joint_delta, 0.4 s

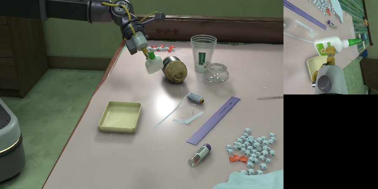R joints -44 86 151 119 -52 -54 5, 751 503 176, 84 -8 -54, 44 -48 76, 0. Torso joints 262. Camera 1550 -112 615, -71 51 -48, 60 80 -2

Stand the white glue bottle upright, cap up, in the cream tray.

R521460467468352628516500
